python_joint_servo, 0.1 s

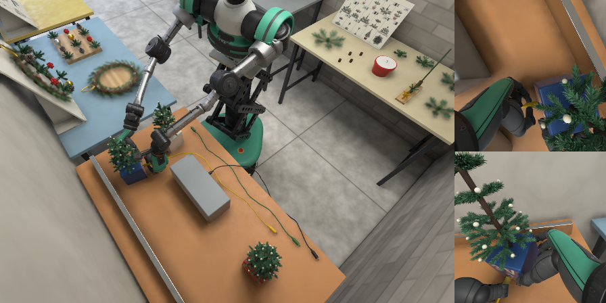R joints 61 14 -62 50 -147 24 -93, 737 -24 838, 32 69 -65, 91 -42 0, 59, tips 15 -1 126, 13 101 125, 7 45 63, -10 43 56, -22 42 51. L joints 76 -7 -33 10 38 -62 96, 696 34 811, 14 -75 -65, -22 -66 72, 1, tips 14 -35 106, 19 -56 108, 7 -46 62, -10 -43 56, -22 -42 51. Torso joints 258. Base. Camera 890 621 1776, -42 -31 -85, -62 78 2
right.servo_j([1.071, 0.240, -1.077, 0.865, -2.574, 0.419, -1.631])
right.gripper.move(0.059)
right.move_thumb(0.015, -0.001, 0.126)
right.move_index(0.013, 0.101, 0.125)
right.move_middle(0.007, 0.045, 0.063)
right.move_ring(-0.010, 0.043, 0.056)
right.move_little(-0.022, 0.042, 0.051)
left.servo_j([1.323, -0.126, -0.574, 0.177, 0.665, -1.087, 1.668])
left.gripper.move(0.001)
left.move_thumb(0.014, -0.035, 0.106)
left.move_index(0.019, -0.056, 0.108)
left.move_middle(0.007, -0.046, 0.062)
left.move_ring(-0.010, -0.043, 0.056)
left.move_little(-0.022, -0.042, 0.051)
torso.move(0.258)
base.move(0.000, 0.000, 0.000)

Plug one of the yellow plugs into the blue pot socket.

right.servo_j([1.050, 0.249, -1.070, 0.911, -2.614, 0.435, -1.603])
right.gripper.move(0.044)
right.move_thumb(0.015, 0.030, 0.126)
right.move_index(0.016, 0.064, 0.127)
right.move_ring(-0.011, 0.043, 0.055)
right.move_little(-0.022, 0.042, 0.050)
left.servo_j([1.341, -0.140, -0.572, 0.143, 0.667, -1.077, 1.662])
left.gripper.move(0.000)
left.move_thumb(0.019, -0.052, 0.095)
left.move_index(0.022, -0.039, 0.097)
left.move_ring(-0.010, -0.043, 0.055)
